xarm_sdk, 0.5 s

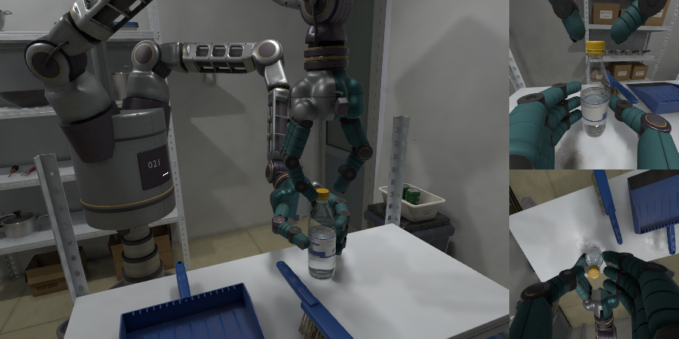R 840 -189 242, 0 0 -100, -88 -48 0, 42, tips 0 -36 231, 37 34 234, 0 34 234, -37 34 234. L 827 -165 94, 61 -78 -17, -79 -62 0, 57, tips 0 45 233, 37 -40 235, 0 -40 235, -37 -41 235. Camera 994 -821 471, -43 85 -29, 90 44 -5
right.set_servo_cartesian([840.4, -189.2, 241.6, -179.9, 0.2, -61.5])
right.set_gripper_position(176)
right.move_thumb(0.0, -36.2, 231.2)
right.move_index(36.8, 33.9, 234.3)
right.move_middle(0.0, 33.8, 234.3)
right.move_ring(-36.8, 33.9, 234.3)
left.set_servo_cartesian([827.2, -164.8, 93.5, 178.6, -80.2, -50.6])
left.set_gripper_position(242)
left.move_thumb(0.0, 45.3, 232.8)
left.move_index(36.8, -40.2, 234.9)
left.move_middle(0.0, -40.5, 235.0)
left.move_ring(-36.8, -40.8, 235.0)

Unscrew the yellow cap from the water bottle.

right.set_servo_cartesian([840.4, -188.3, 227.5, -179.8, 0.1, -61.5])
right.set_gripper_position(178)
right.move_thumb(0.0, -36.6, 231.5)
right.move_index(36.9, 34.2, 234.4)
right.move_middle(0.0, 34.1, 234.4)
right.move_ring(-36.9, 34.2, 234.4)
left.set_servo_cartesian([827.2, -164.7, 93.5, 178.5, -80.3, -50.5])
left.set_gripper_position(161)
left.move_thumb(0.0, 11.3, 220.2)
left.move_index(36.9, -22.3, 229.3)
left.move_middle(0.0, -22.6, 229.5)
left.move_ring(-36.9, -21.9, 229.6)
